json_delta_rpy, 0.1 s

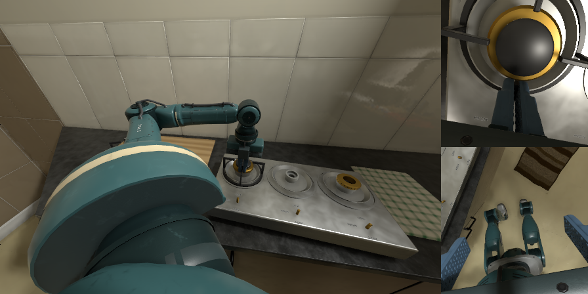R 403 -107 479, 0 0 -100, 0 -100 0, 110. L 336 378 134, 0 0 -100, 73 -68 0, 4. Base. Head 60 34. Camera 73 77 495, 41 72 -56, 87 -50 0

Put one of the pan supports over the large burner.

{"left": {"position": {"x": 0.0, "y": -0.1, "z": -0.4}, "grip": 0.40}}
